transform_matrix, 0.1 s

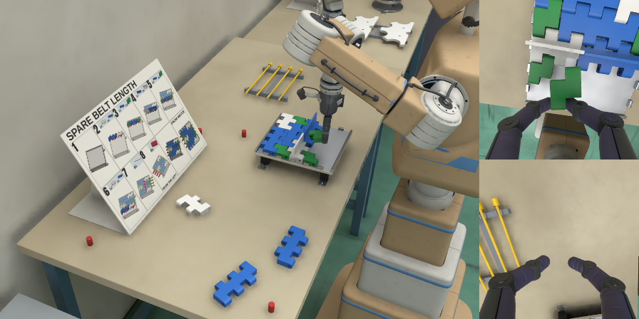R 441 -309 1002, 0 0 -100, -98 18 0, 24, tips 0 -21 146, 0 20 146. L 300 75 979, 0 0 -100, 27 -96 -1, 10, tips 0 13 145, 0 -14 146. Base. Camera -55 1247 1830, 37 -70 -61, -88 -47 0
right matrix: -0.177 -0.984 -0.004 0.441 -0.984 0.177 0.002 -0.309 -0.002 0.004 -1.000 1.002; gripper: 0.024; thumb: 0.000 -0.021 0.146; index: 0.000 0.020 0.146
left matrix: 0.964 0.266 -0.004 0.300 0.266 -0.964 0.005 0.075 -0.003 -0.006 -1.000 0.979; gripper: 0.010; thumb: 0.000 0.013 0.145; index: 0.000 -0.014 0.146
base: 0.000 0.000 0.000

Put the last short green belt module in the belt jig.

right matrix: -0.177 -0.984 -0.004 0.441 -0.984 0.177 0.003 -0.309 -0.002 0.004 -1.000 1.002
left matrix: 0.994 0.112 -0.001 0.301 0.112 -0.994 -0.001 0.024 -0.001 0.001 -1.000 0.978; gripper: 0.000; thumb: 0.000 -0.006 0.136; index: 0.000 0.013 0.132
